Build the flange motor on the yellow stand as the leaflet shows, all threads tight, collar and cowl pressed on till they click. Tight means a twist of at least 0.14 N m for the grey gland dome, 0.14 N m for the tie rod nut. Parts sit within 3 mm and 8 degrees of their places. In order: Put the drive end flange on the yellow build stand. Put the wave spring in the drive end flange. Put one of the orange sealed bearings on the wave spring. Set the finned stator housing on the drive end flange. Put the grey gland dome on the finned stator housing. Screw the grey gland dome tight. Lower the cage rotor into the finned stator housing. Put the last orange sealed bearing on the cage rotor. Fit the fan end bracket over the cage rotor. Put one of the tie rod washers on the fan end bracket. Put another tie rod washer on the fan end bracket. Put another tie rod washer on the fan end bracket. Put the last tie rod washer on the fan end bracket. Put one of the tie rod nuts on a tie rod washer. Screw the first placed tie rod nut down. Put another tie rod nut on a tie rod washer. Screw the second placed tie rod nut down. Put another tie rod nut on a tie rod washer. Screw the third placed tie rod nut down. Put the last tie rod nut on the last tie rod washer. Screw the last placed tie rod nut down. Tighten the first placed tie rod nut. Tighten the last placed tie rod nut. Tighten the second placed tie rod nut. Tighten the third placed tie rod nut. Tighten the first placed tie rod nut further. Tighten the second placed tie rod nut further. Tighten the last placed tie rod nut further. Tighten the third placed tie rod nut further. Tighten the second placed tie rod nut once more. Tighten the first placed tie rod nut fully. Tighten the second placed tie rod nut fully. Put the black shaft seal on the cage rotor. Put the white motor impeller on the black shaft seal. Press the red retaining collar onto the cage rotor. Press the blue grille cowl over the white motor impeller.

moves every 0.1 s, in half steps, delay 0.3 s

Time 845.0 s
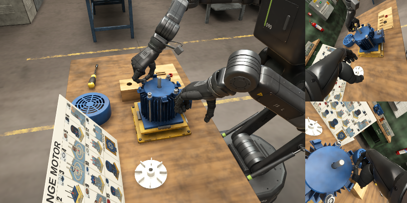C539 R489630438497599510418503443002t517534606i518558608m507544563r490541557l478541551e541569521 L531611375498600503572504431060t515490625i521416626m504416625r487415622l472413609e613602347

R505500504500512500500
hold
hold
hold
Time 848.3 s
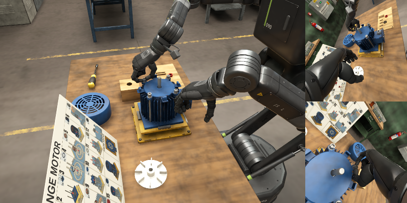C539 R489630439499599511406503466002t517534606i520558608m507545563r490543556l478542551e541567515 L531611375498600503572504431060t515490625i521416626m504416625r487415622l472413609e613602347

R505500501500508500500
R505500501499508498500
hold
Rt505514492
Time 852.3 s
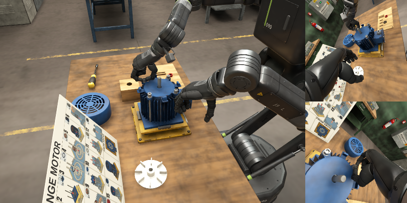C539 R489630439502599511401503488002t518534606i518558608m507545563r489544556l478542551e542568510 L531611375498600503572504431060t515490625i521416626m504416625r487415622l472413609e613602347

hold
hold
R503500498498504501500
R505500497498506501500
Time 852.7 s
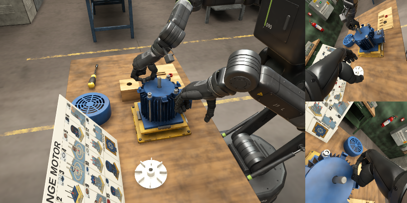C539 R489630439502599511400503492002t518534606i518558608m507545563r489544556l478542551e542568509 L531611375497600503572504431060t515490625i521416626m504416625r487415622l472413609e613602347

R505500497499508498500
R505500497499506498500
R505500497500504500500
hold
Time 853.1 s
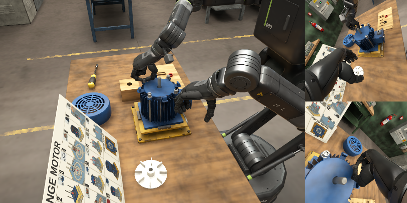C539 R489630439502599510400502494002t518534606i518558608m507545563r489544556l478542551e542568508 L531611375498600503572504431060t515490625i521416626m504416625r487415622l472413609e613602347

hold
hold
R503500498500496500500t502507497i502492496
R504498495500492500500t499500500i500499500
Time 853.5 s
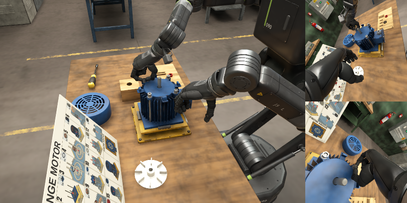C539 R489630439502599510400503497002t518534606i518558608m507545563r489544556l478542551e543569507 L531611375497600503572504431060t515490625i521416626m504416625r487415622l472413609e613602347

R504498495500490500500t500499500i500501500
R503496498500490500500t500498500i499502500
R503496501500492500500t501497501i500502500
R501492502t501496501i500502499
R499488503500498500500t500496500i499505499m500499504r500498503l500499503
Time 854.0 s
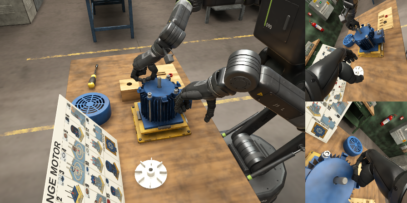C539 R489630439502599511400503493003t517533607i518559609m507545563r489544556l478542551e542569508 L531611375498600503572504431060t515490625i521416626m504416625r487415622l472413609e613602347

R500484504t500498499m500498507r500499503
Rm500498507r500498506l501498506
Ri500501500m500500506r500499503l500499503
R501498502m500501504
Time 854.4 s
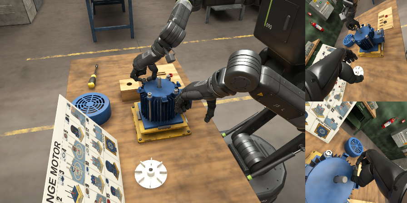C539 R489629438502599511401503489010t518529607i518563608m507544565r490542558l478541552e542568509 L531611375497600503572504431060t515490625i521416626m504416625r487415622l472413609e613602347

Rm500501503r500500502l500500502
R501498502498498501500
R502498503498488501500
R502498503500478500500r500500502l501500502e498496520
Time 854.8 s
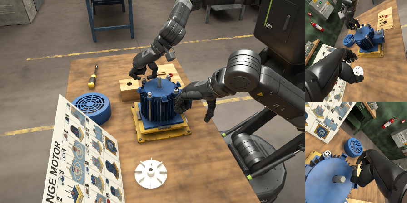C539 R489628438502599511401503489011t518528606i518565608m507543573r490541561l478540556e542568509 L531611375497600503572504431060t515490625i521416626m504416625r487415622l472413609e613602347

R502496503500470500500
R501496502500464500500
R501498502499462498500r500499501
R501498502499462498500
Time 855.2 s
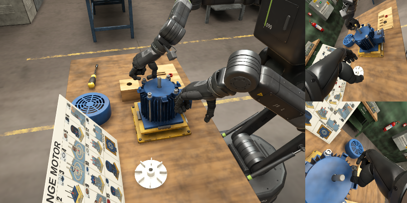C539 R489628438501599511402503478011t518528606i518565608m507544574r490541564l479539559e542567513 L531611375497600503572504431060t515490625i521416626m504416625r487415622l472413609e613602347

R502498503498464501500e498500529
R502496503498462501500r500500501
R501496502500462500500
R501498502500462500500
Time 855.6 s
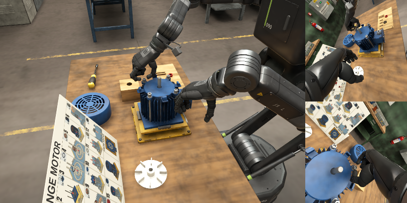C539 R489628438498599511412503453011t518528606i518565608m507544574r490540565l479539559e541568519 L531611375497600503572504431060t515490625i521416626m504416625r487415622l472413609e613602347

R501498502500464500500
R500498504499464498500
R500498504499462498500
R500498504498462501500e500506512
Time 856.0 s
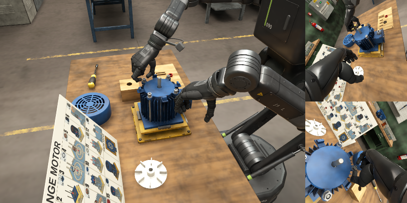C539 R489628438495599510427503432011t518528606i518565608m507544574r490540566l479539559e541568523 L531611375498600503572504431060t515490625i521416626m504416625r487415622l472413609e613601347

R501498502498464501500
R501498502500464500500
R502500503500462500500
R502498503500462500500
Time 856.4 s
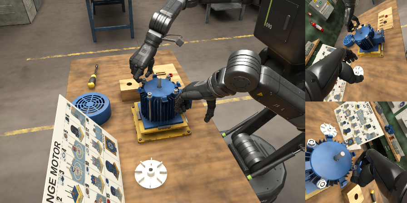C539 R489628438493599508445503417011t518528606i518565608m507544574r490540566l479539559e541570526 L531611375498600503572504431060t515490625i521416626m504416625r487415622l472413609e613601347

R500498504500468500500
R501498502500474500500
R502498503500484500500
hold
